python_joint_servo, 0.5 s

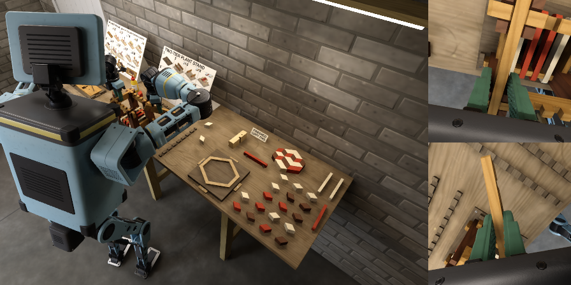R joints 116 34 -94 108 -89 89 -41, 460 -133 173, 8 -3 -100, -90 -42 -6, 11. L joints 110 33 -91 97 -88 90 -136, 494 143 150, 0 0 -100, -36 -93 0, 22. Torso joints 471. Base. Camera -433 -754 1076, 63 23 -74, 34 -94 0
right.servo_j([2.019, 0.592, -1.644, 1.889, -1.551, 1.549, -0.712])
right.gripper.move(0.011)
left.servo_j([1.919, 0.573, -1.596, 1.700, -1.542, 1.562, -2.380])
left.gripper.move(0.022)
torso.move(0.471)
base.move(0.000, 0.000, 0.000)

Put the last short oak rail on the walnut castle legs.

right.servo_j([2.088, 0.424, -1.646, 1.914, -1.652, 1.589, -0.845])
right.gripper.move(0.000)
left.servo_j([1.990, 0.588, -1.564, 1.640, -1.480, 1.630, -2.275])
